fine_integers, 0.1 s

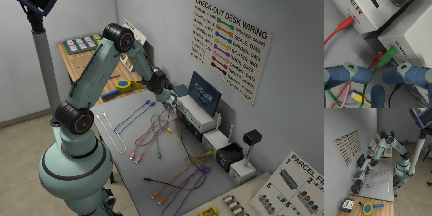R 548 141 119, 52 -8 -85, 31 -91 27, 14, tips 0 -16 133, 13 7 132, -14 7 133. Base. Camera -78 -919 1112, 36 68 -63, 88 -47 0
54780,14075,11919,28049,5536,7603,1427,0,-1561,13274,1250,706,13208,-1355,738,13262,0,0,0

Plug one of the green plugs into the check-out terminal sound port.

52016,13295,12819,28079,3655,7338,2085,0,-1961,13274,1750,1006,13308,-1756,1038,13262,4,-2,0
